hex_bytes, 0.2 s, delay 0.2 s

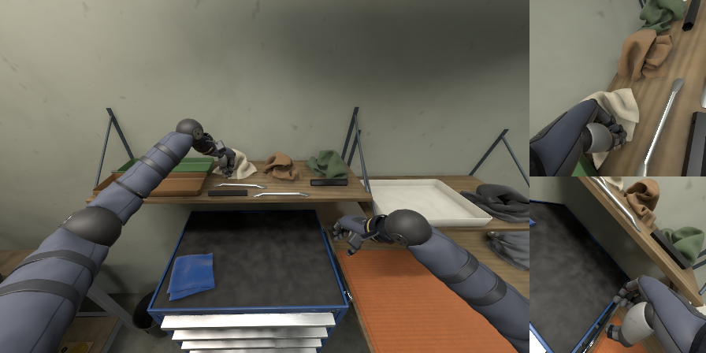R 243 482 333, 1 100 0, -29 0 96, 37, tips 15 21 124, 21 73 126, 4 73 125, -13 73 122, -28 75 109. L -139 373 565, 0 100 1, -59 1 -81, 0, tips 14 -41 126, 22 -48 125, 3 -55 126, -13 -47 122, -28 -49 110. Base. Head 0 34. Camera 1670, 0 56 83, 100 0 0

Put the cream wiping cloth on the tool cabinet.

84580C6E77C58087BEB678028207FE8007F47FF8007F18058008008008008008008028057BD7F68097E7FF48047DE7EC80080D7F980080D800800800800800800800800800800800800
